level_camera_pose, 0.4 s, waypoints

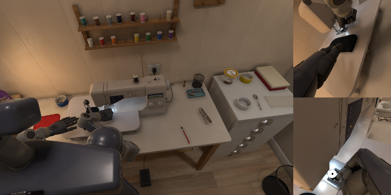R -305 918 639, -18 81 56, 95 0 31, 0, tips 21 44 80, 18 45 123, 6 44 74, -10 40 66, -22 38 60. L -527 906 475, 5 99 15, -61 15 -78, 29, tips 56 -104 74, 27 -144 97, 4 -153 101, -18 -145 98, -40 -123 85. Base. Camera 1749, -3 77 64, 100 4 0
R424730410482581556595500531000t500500500i500500500m500500500r500500500l500500500 L368727369505599515439515422029t500500500i500500500m500500500r500500500l500500500 B500500500

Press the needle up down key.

R423733409482582555595500531000i499504501 Li500501501
